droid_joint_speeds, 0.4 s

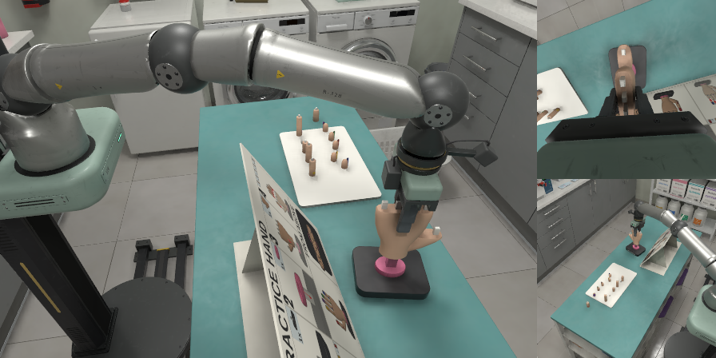R joints 27 72 10 30 -7 79 -11, 708 -295 166, 0 3 -100, -19 -98 -3, 31. Torso joints 592. Base. Camera 450 -703 623, 6 77 -64, 99 -12 -5

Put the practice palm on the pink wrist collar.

[0.02, -0.01, 0.01, 0.04, 0.01, -0.04, -0.02, 1.00, 0.000, 0.000, 0.000, 0.000]
